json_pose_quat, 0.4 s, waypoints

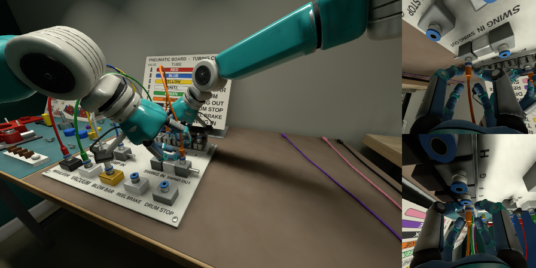R 583 99 73, 29 57 -77, -39 80 45, 32, tips 0 -23 123, 23 0 123, 0 23 123, -23 0 123. L 437 55 94, 38 -51 -77, 24 86 -45, 32, tips 0 22 123, 22 0 124, 0 -23 123, -22 0 123. Base. Head 0 25. Camera 169 0 249, 91 0 -42, 0 -100 0
{"right": {"position": [0.583, 0.099, 0.073], "rotation": [0.201, -0.148, 0.928, 0.277], "gripper": 0.032, "thumb": [0.000, -0.023, 0.123], "index": [0.023, 0.000, 0.123], "middle": [0.000, 0.023, 0.123], "ring": [-0.023, 0.000, 0.123]}, "left": {"position": [0.437, 0.055, 0.094], "rotation": [0.224, 0.068, 0.938, -0.257], "gripper": 0.032, "thumb": [0.000, 0.022, 0.123], "index": [0.022, 0.000, 0.124], "middle": [0.000, -0.023, 0.123], "ring": [-0.022, 0.000, 0.123]}, "base": [0.000, 0.000, 0.000], "head": [-0.001, 0.438]}

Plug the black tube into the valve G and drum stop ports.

{"right": {"position": [0.583, 0.098, 0.075], "gripper": 0.031, "thumb": [0.000, -0.022, 0.123]}, "left": {"position": [0.436, 0.057, 0.096], "rotation": [0.224, 0.068, 0.937, -0.258], "middle": [0.000, -0.024, 0.123], "ring": [-0.023, 0.000, 0.123]}}
